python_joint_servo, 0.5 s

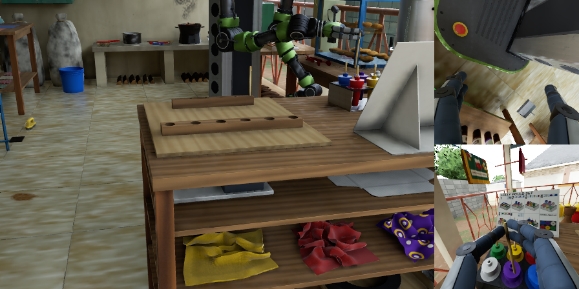R joints -12 -1 109 54 -32 41, 670 -84 1036, 100 -5 -4, -5 -100 0, 3, tips 0 -10 145, 12 9 147, -12 11 146. L joints 21 -19 60 0 -105 0, 37 206 525, -38 -14 -91, -86 -31 41, 126, tips 0 75 145, 12 -74 147, -12 -74 146. Torso joints 608. Base. Camera 1647 -1392 1179, -76 55 -33, 59 81 1
right.servo_j([-0.208, -0.010, 1.898, 0.951, -0.558, 0.711])
right.gripper.move(0.003)
right.move_thumb(0.000, -0.010, 0.145)
right.move_index(0.012, 0.009, 0.147)
right.move_middle(-0.012, 0.011, 0.146)
left.servo_j([0.359, -0.333, 1.049, -0.007, -1.832, -0.005])
left.gripper.move(0.126)
left.move_thumb(0.000, 0.075, 0.145)
left.move_index(0.012, -0.074, 0.147)
left.move_middle(-0.012, -0.074, 0.146)
torso.move(0.608)
base.move(0.000, 0.000, 0.000)

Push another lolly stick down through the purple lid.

right.servo_j([-0.185, 0.042, 1.801, 1.119, -0.526, 0.592])
right.gripper.move(0.000)
right.move_thumb(0.000, -0.008, 0.145)
right.move_index(0.012, 0.005, 0.146)
right.move_middle(-0.012, 0.009, 0.146)
left.servo_j([0.360, -0.333, 1.049, -0.008, -1.832, -0.007])
